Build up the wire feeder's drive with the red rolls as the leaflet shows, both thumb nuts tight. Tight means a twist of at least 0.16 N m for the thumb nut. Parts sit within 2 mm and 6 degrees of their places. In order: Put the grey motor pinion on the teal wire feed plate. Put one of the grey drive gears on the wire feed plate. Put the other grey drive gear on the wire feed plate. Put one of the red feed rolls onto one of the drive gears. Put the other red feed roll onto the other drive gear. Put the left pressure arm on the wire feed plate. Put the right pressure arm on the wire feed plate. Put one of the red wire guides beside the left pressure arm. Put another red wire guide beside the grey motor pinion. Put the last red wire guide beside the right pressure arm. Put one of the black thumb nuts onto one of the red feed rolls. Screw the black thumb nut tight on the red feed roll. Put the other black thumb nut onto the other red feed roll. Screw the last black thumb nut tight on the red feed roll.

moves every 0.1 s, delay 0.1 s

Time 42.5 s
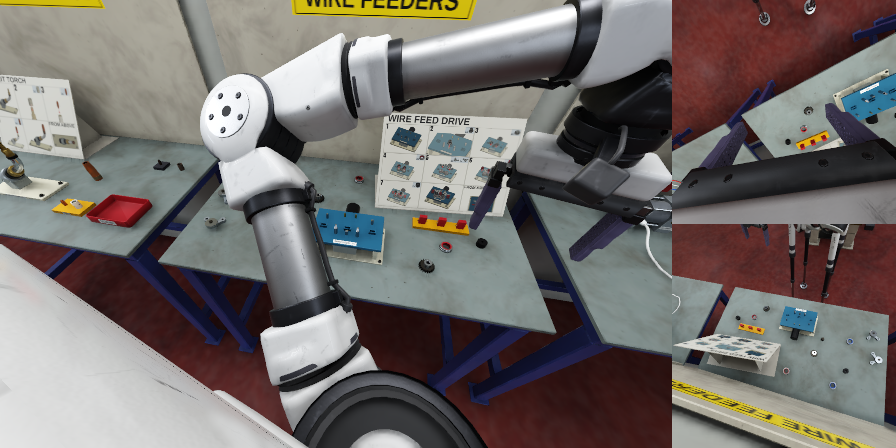C547 R562564306501600500410501544110e478534319 E526547

hold
B502502503
B507509509
B514517518
B521526528
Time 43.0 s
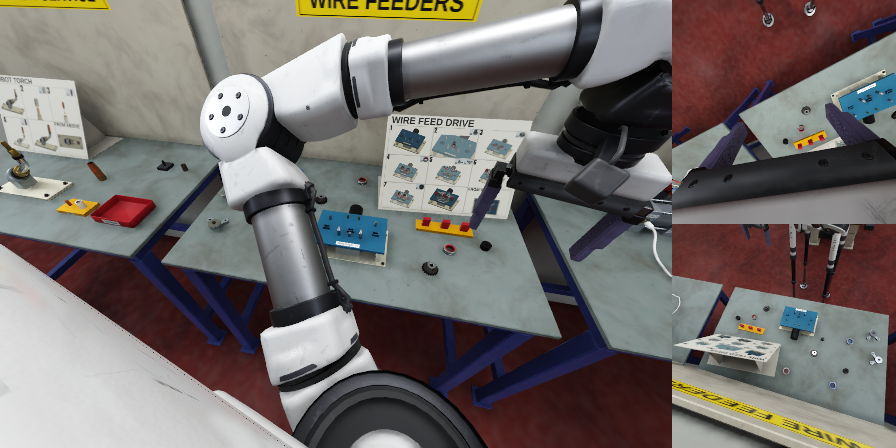C546 R562564306501600500410500544110e477534320 E526547

B527533535
B531538540
B532541543
B532541543
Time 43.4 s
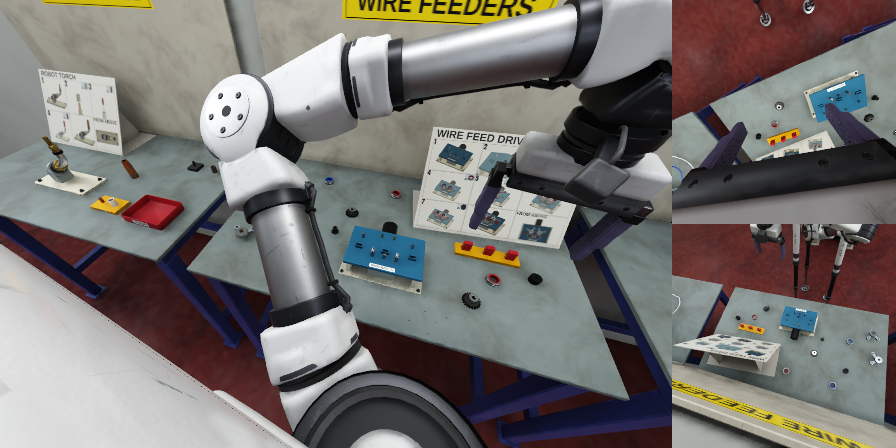C547 R562564306501600500410501544110e478534319 E526547

B531539541
B528534537
B522528531
B516521522
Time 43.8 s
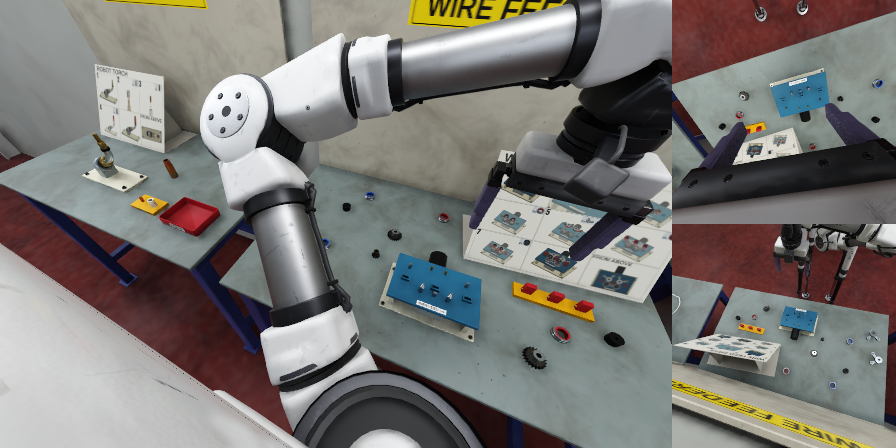C547 R562564306501600500410501544110e478534319 E526547

B509512512
hold
hold
hold
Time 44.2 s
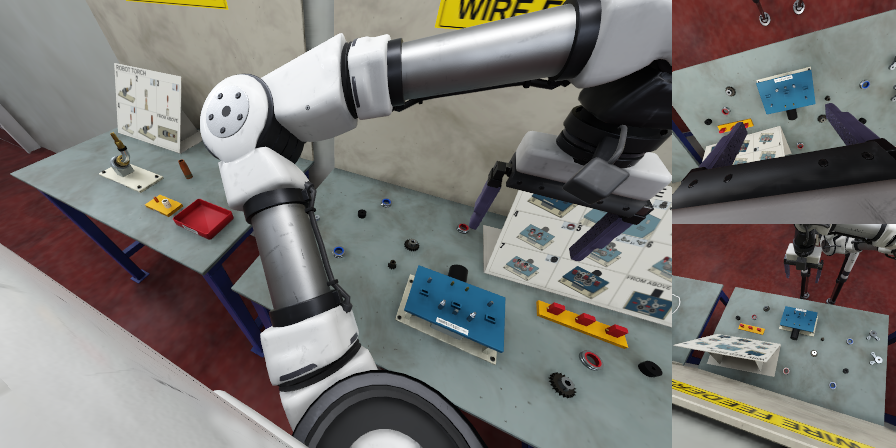C547 R562564306501600500410501544110e478534319 E526547

hold
hold
hold
hold
E493500
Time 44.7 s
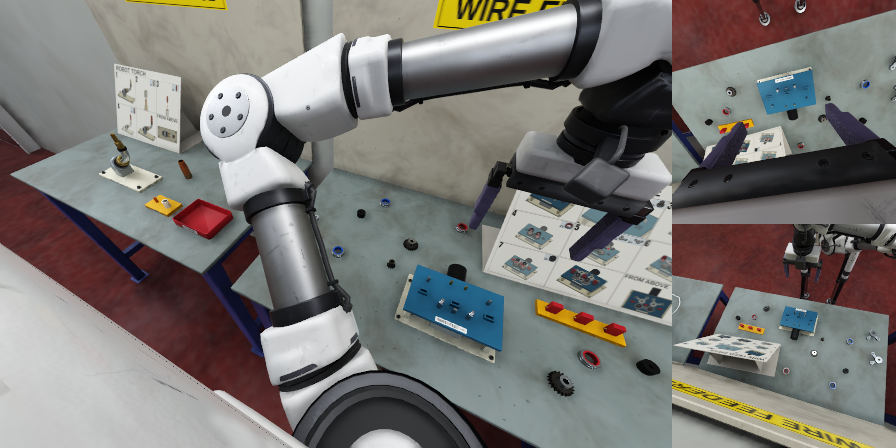C547 R562564306501600500410501544110e478534319 E526547

E470500
E438500
E409500
E397500
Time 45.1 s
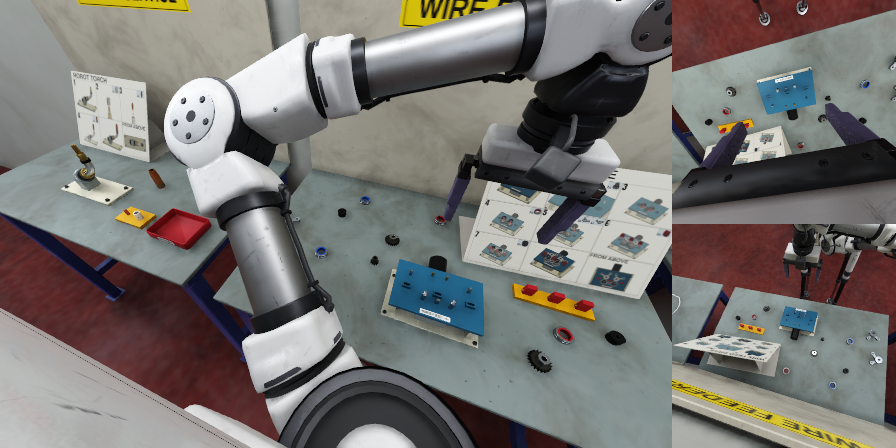C547 R547564316501600500403501526110e461534313 E515547

E407500
E436500
hold
hold
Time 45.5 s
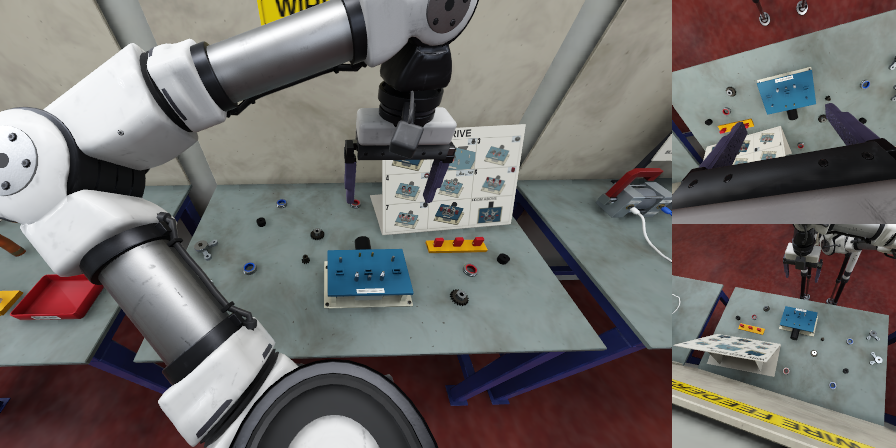C547 R517564326501600500400501494110e437534296 E497547

hold
hold
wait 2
R497505502500501500460
R492512505500502500460
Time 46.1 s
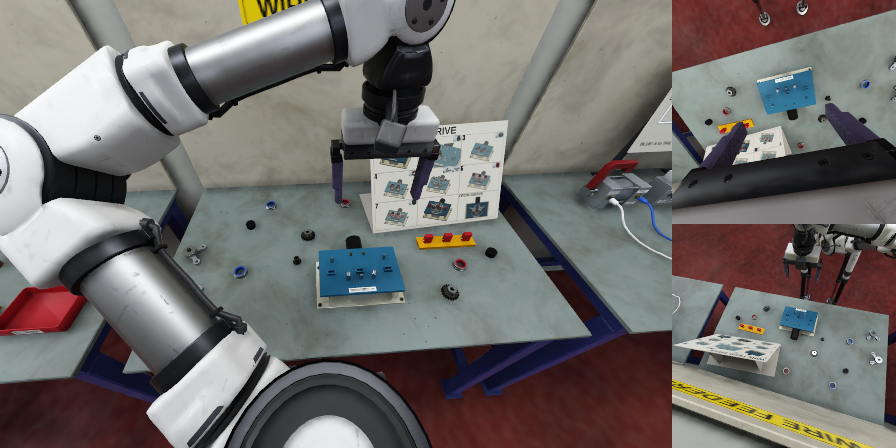C547 R516564327501600500400501493110e436534296 E496547

R485523509500503500460
R480532513500504500500
R475540516500504500500
R471545519500505500460e480533493
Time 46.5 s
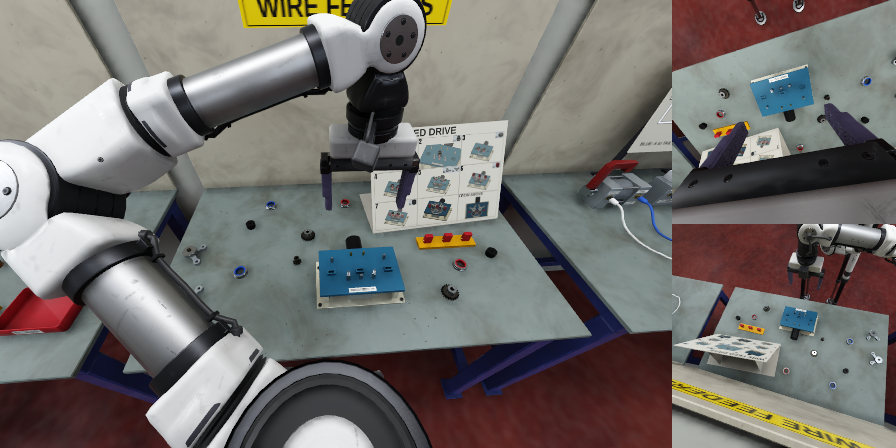C547 R509575331501600500400501497093e430544295 E496547

R469548520500506500460e481521484
R469548520500507500466e483517482
R469548519500506500500e485521485
R469548519501506500500
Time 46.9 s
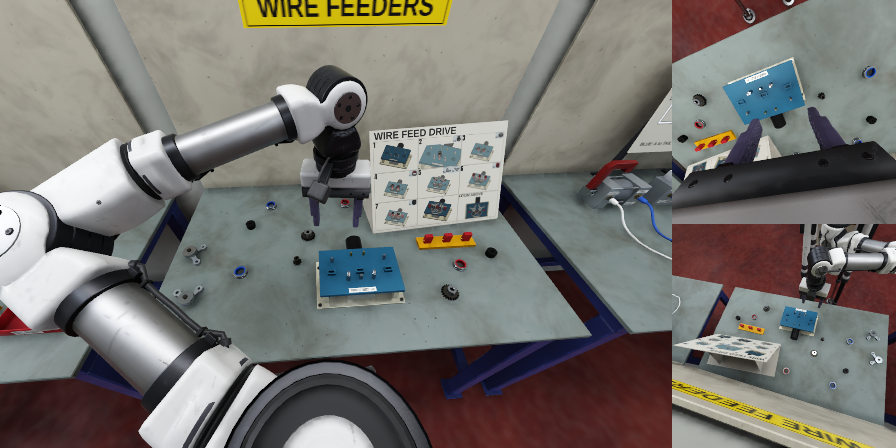C547 R496594339501600500400501506050e422554289 E496547

R469548520501506500500
R469548520501506501500
R470548520500506501500
R471548519500506500500
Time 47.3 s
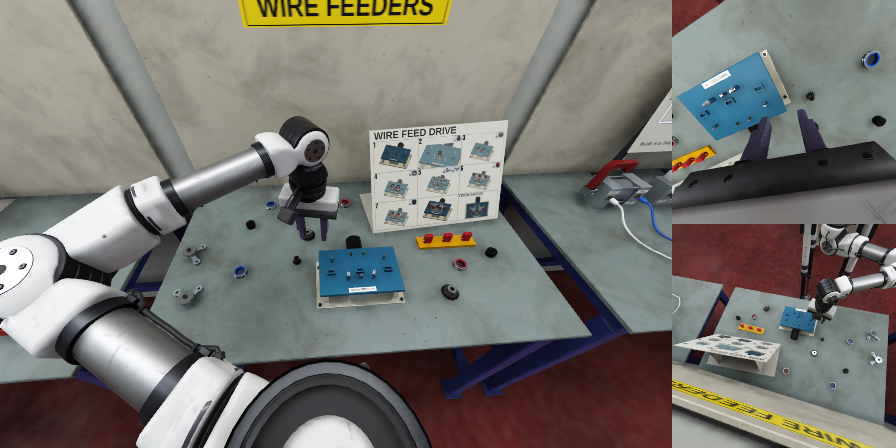C547 R484615347500600500401500515038e418566286 E496547

R475543517501505500500
R480538513501504500500
R487529509501503501500
R493521505500502501500
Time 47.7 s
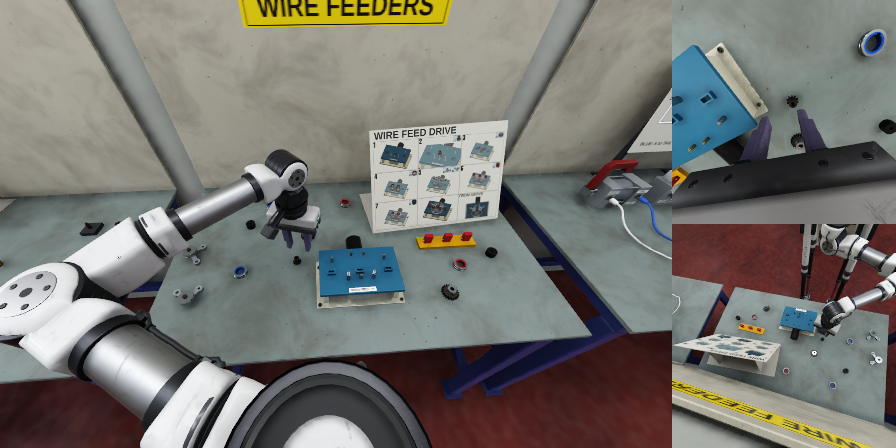C547 R474632353501600500402501521038e417575284 E496547

R497512502
R499507500
hold
R500502500
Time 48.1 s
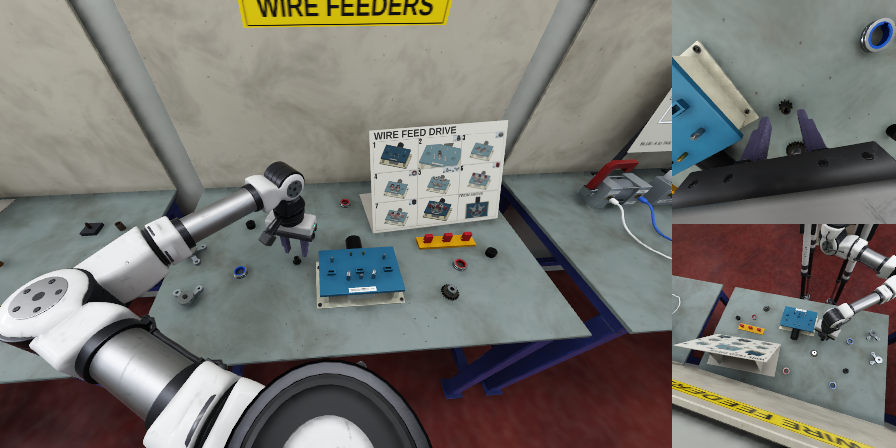C547 R473637354500600500403500523038e417577284 E496547

hold
hold
hold
R499504500
R498510500
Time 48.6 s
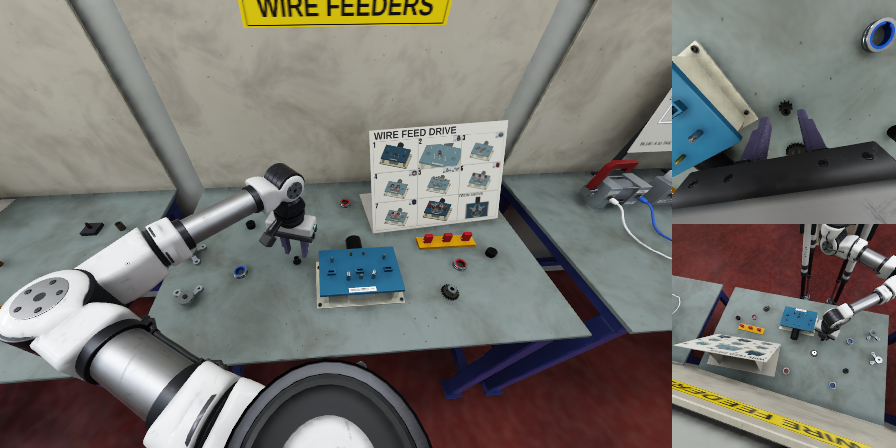C547 R473637354500600500403500523038e417577284 E496547

R498514500500500499500
R499515500
R499512500
R500508501
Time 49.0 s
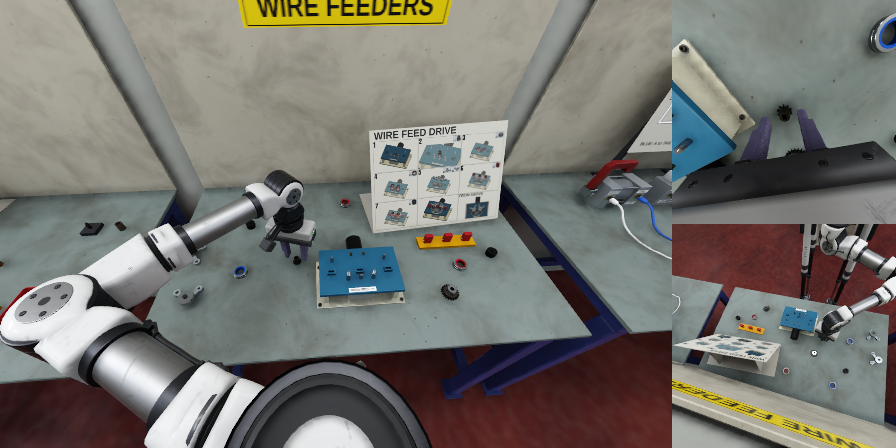C547 R472643354501600500403501523038e416580284 E496547

R500505500
R500503500
hold
hold
